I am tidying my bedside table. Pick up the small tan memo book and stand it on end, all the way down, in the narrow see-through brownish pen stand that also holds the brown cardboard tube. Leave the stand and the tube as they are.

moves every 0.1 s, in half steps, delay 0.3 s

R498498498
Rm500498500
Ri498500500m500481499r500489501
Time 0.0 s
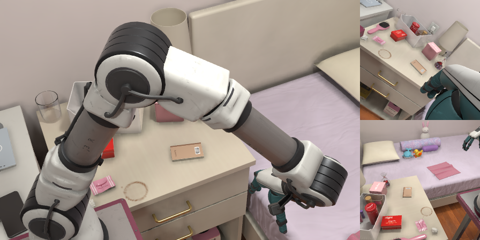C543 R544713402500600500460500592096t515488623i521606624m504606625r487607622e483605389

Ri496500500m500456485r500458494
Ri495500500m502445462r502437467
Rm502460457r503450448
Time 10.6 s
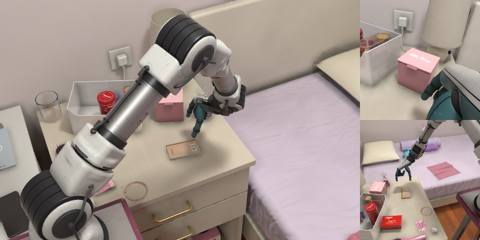C543 R504762520457590490483502598054t515499624i515594625m506543574r490541566e501638449

R508550497497494526500
R504536498498496518500
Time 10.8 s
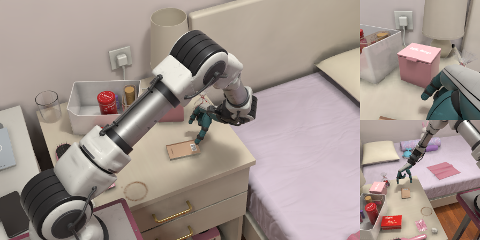C543 R506769519445582487480501598054t515499624i515594625m506543574r490541566e508649452

R502524496499498510500
R500512496
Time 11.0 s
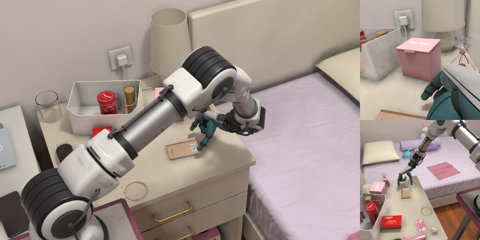C543 R507776519436575485477500597054t515499624i515594625m506543574r490541566e513661454

R500504498
R500498500
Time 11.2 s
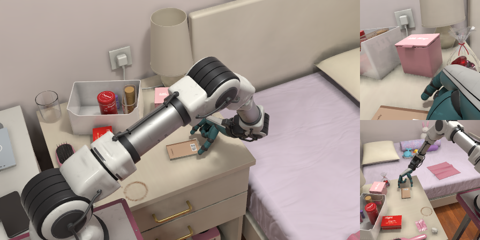C543 R507779519432571483476500597054t515499624i515594625m506543574r490541566e515669455

hold
hold
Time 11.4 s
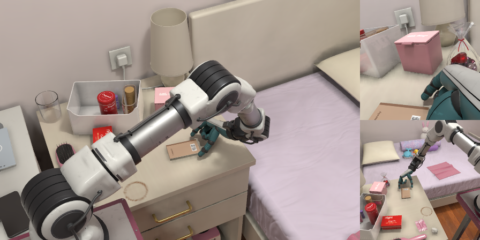C543 R508781518431571483476500597054t515499624i515594625m506543574r490541566e516671455

Rt500502500i500498500
R498498498t500504500i500496500r500500499
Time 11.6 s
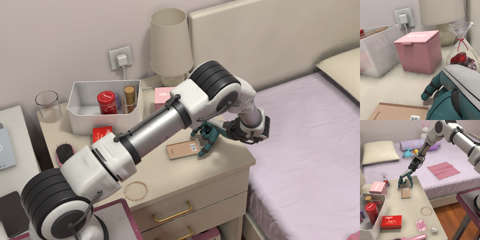C543 R508781519431571483476500597054t515499624i515594625m506543574r490541566e516671455

R500502500t500501500i500499500r500499500
R500506500
R498508500t500499500i500501500
R498508498
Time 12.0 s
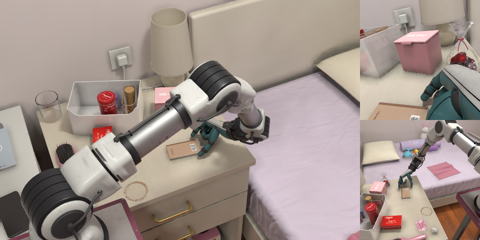C543 R508781519431571483476500597050t515502625i515591625m506543574r490541566e516672455

R498506498
R500506498
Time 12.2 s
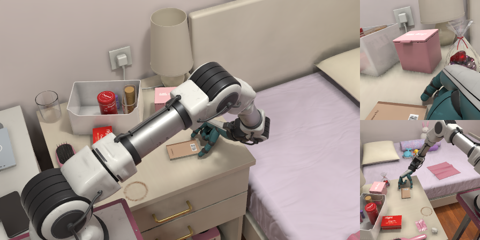C543 R508783519431571483476500597052t515501625i515592625m506543574r490540566e516673455

R500506498
R498496498
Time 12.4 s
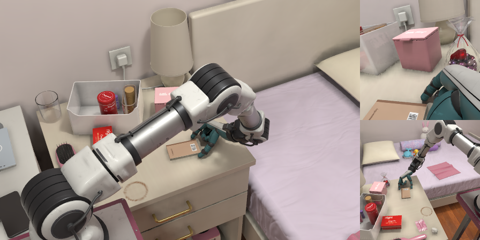C543 R508784519431571483476500597052t515501625i515592625m506543574r490540566e516674456

hold
hold
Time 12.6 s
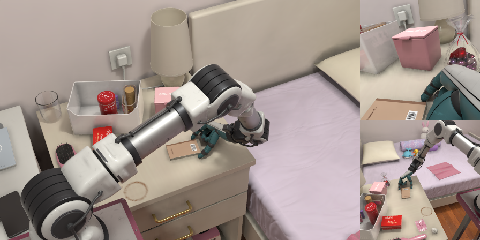C543 R508785519431571483476500597052t516501625i515592625m506543574r490540566e516674456

hold
R500496498
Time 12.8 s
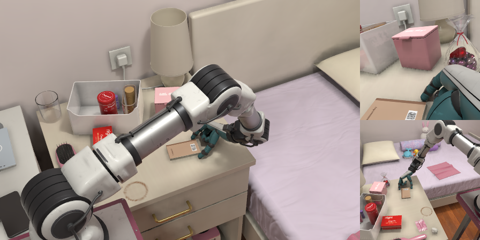C543 R508784519431571483476500597052t515501625i515592625m506543574r490540566e516675456

hold
Rt499502500i500498500
Rt500503500i500496500
R500498498t500510501i500490501m500500498r500501498
Rt500517500i501484500m500500497r500500497
Rt500519499i501483499m500500497r500500497
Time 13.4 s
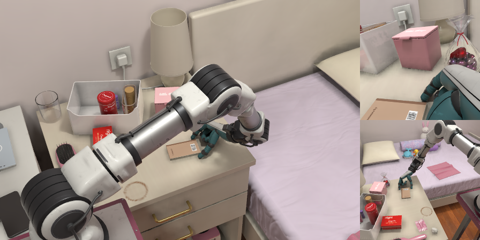C543 R508784519431571483476500597051t515501625i515592625m506543574r490540566e516674456

Rt500516498i501485498m500500497r500500497
Rt500517498i501484498m500500497r500500497
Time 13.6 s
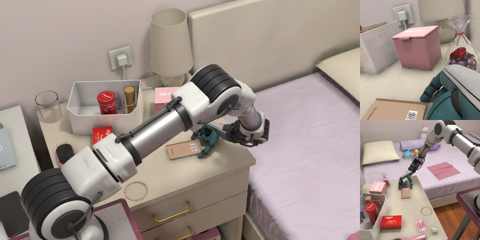C543 R508785519431571483476500597046t516504625i515588626m506543574r490540566e517674456

Rt500518498i501483498m500500497r500500497
Rm500500497r500500497
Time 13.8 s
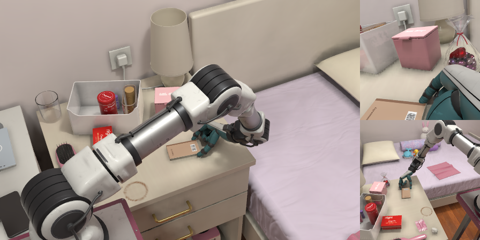C543 R508785519431571483476500597039t516509625i515583626m506544571r490540564e517675456

Rm500500497r500501497
hold
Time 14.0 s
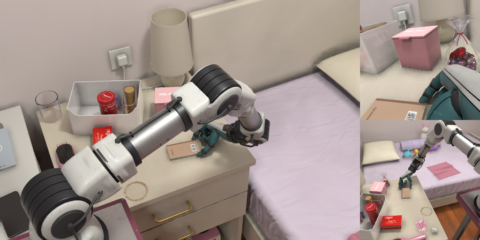C543 R508785519431571483476500597039t516510625i515583626m506544569r490540561e517675456

Rm500500497r500501498
R498488498
R498476500500500498500
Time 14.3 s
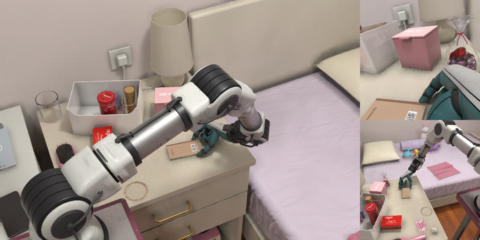C543 R508785519431571483476500597039t516510625i515583626m506544566r490541558e517675456

R496460500501502490500m500501499r500501499
R492448499502502482500
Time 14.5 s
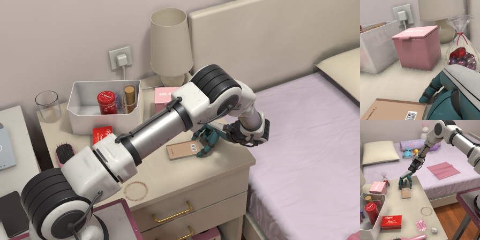C543 R508784519431571483476500597039t516510625i515583625m506544565r490541557e517675456

R488434501505502472500
R483426504505504468500
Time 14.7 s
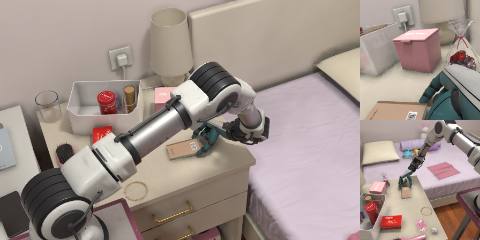C543 R508782519432572483476500597039t516510625i515583625m506544564r490542557e516672456

R477422506504504466500
R473420507504502464500
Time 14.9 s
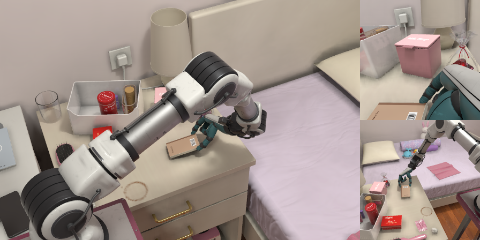C543 R507776519438577485477501597039t516510625i515583625m506545563r490542556e514665455

R469424509506502464500
R466428512506504464500
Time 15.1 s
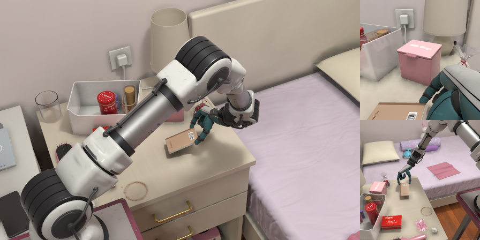C543 R506769520448585488479502598039t516510625i515583625m506545563r490542556e510653453

R460430516504504464500
R458434516504504466500
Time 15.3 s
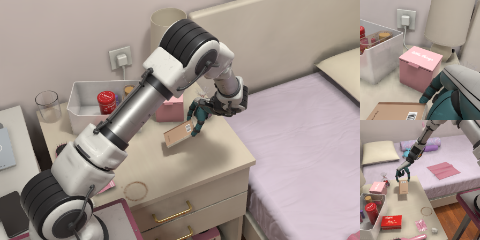C543 R503761521460591489480503598039t516510625i515583625m506545563r490542556e503641451

R450436519506502464500
R450440521506502464500
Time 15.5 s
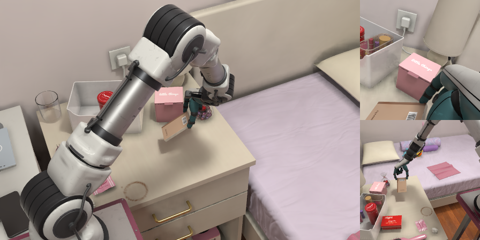C543 R500753523473596492483504598039t516510625i515583625m506545563r490542556e496631448

R445444522504504464500
R443448524504504464500
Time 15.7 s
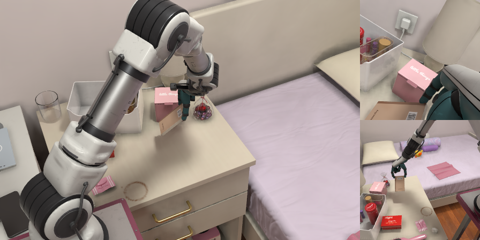C543 R495747525486599494485504599039t516510625i515583625m506545563r490542556e488623446

R439452526506504464500
R439458526506504464500
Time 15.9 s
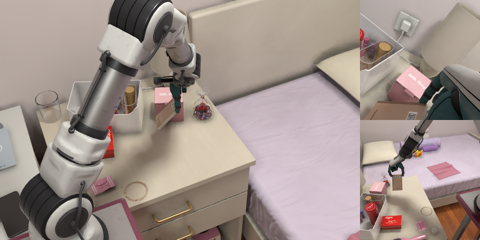C543 R490741528499600496486504599039t516510625i515583625m506545563r490542556e481617444

R435462527506504464500e440482512
R431466529506502464500e438488519
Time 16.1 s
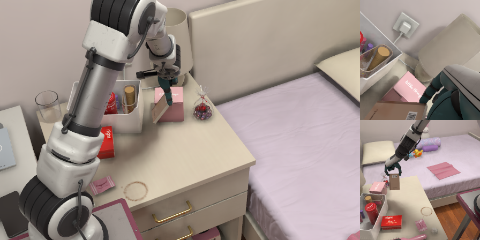C543 R485736531512599497488504599039t516510625i515583625m506545563r490542556e473612443

R435472529504502466500e441496528
R430478531504504464500e444504536
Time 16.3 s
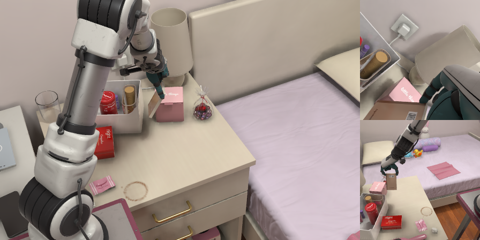C543 R478732534526597499491504599039t516510625i515583625m506545563r490542556e467609443

R428484533506504464500
R430490533506504464500
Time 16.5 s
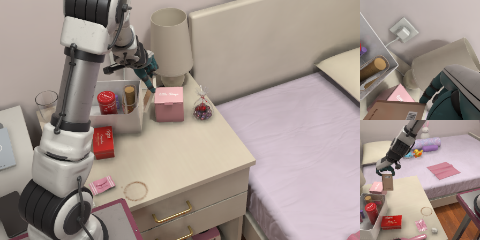C543 R472728538538593500492503600039t516510625i515583625m506545563r490542556e461608445

R437498527503504468500
R443504524503502472500
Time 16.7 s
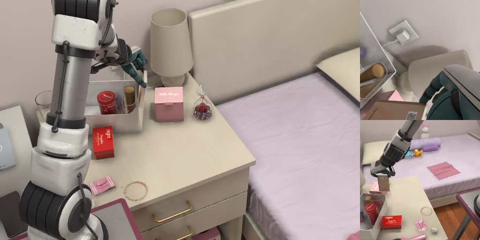C543 R464726541550587501494503600039t516510625i515583625m506545563r490542556e454608448

R458506518504500480500
R468506513503500486500
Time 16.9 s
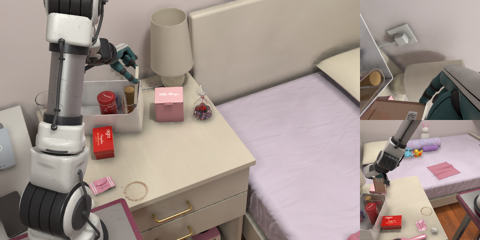C543 R458726545561580502496501600039t516510625i515583625m506545563r490542556e449610454

R483502506
R490500501
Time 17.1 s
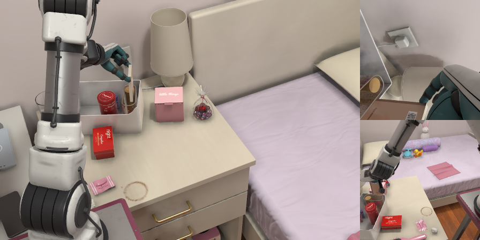C543 R452726548568574502496501600039t516510625i515583625m506545563r490542556e444613459

hold
R498498498
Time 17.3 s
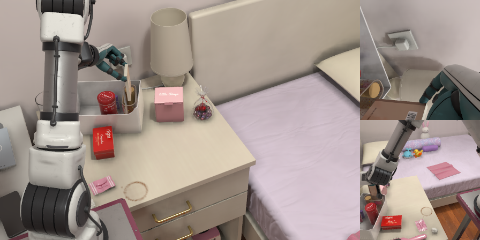C543 R450727549570571503496500600039t516510625i515583625m506545563r490542556e441615462

hold
R498496498
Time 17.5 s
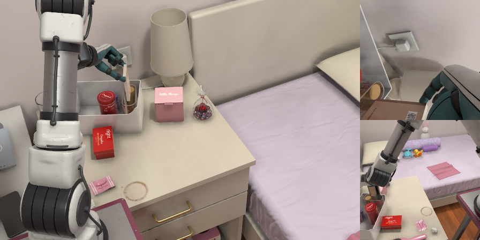C543 R449727549571571503496500600039t516510625i515583625m506545563r490542556e441615463

hold
R498500498
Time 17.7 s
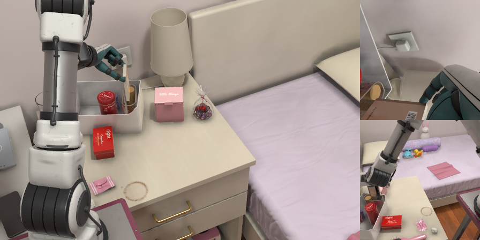C543 R449728549571571503496500600039t516510625i515583625m506545563r490542556e440616463

R500506498498500498500
R500506500
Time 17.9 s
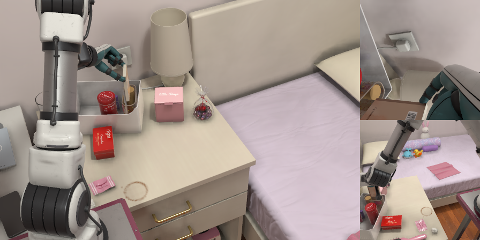C543 R449727549571571503496500600039t516510625i515583625m506545563r490542556e440616463

R498504500
R498506498
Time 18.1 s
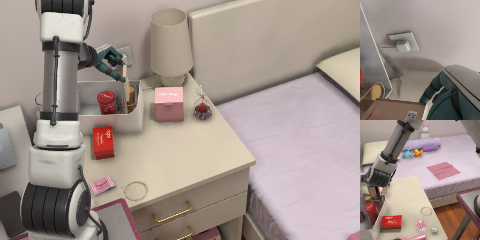C543 R449728549571571503496500600039t516510625i515583625m506545563r490542556e440616463

R498510498498500500500
R498512498e507512513
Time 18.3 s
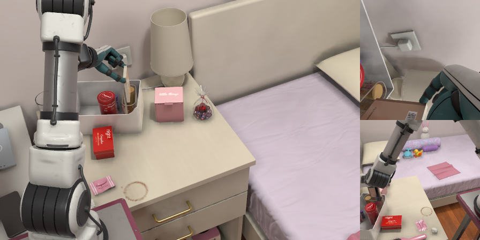C543 R449729550571570502496501600039t516510625i515583625m506545563r490542556e440617464

R498514498
R500520498
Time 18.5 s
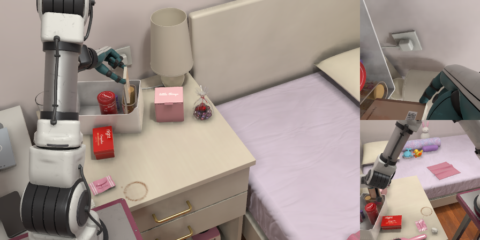C543 R449730550571570502496501600039t516510625i515583625m506545563r490542556e440617465

R500526498
R500534498
